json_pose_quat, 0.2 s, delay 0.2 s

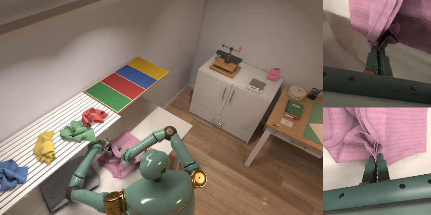R 454 80 903, 39 -11 -91, 63 -69 35, 4. L 624 198 902, 53 -44 -72, -23 75 -63, 4. Base. Camera -406 260 2302, 65 -29 -70, -33 -94 8
{"right": {"position": [0.454, 0.080, 0.903], "rotation": [0.129, 0.905, 0.370, 0.164], "gripper": 0.004}, "left": {"position": [0.624, 0.198, 0.902], "rotation": [0.226, -0.200, 0.907, -0.295], "gripper": 0.004}, "base": [0.000, 0.000, 0.000]}

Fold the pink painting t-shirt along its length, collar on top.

{"right": {"position": [0.450, 0.084, 0.897], "rotation": [0.131, 0.898, 0.387, 0.163], "gripper": 0.002}, "left": {"position": [0.621, 0.203, 0.895], "rotation": [0.220, -0.184, 0.910, -0.299], "gripper": 0.003}}
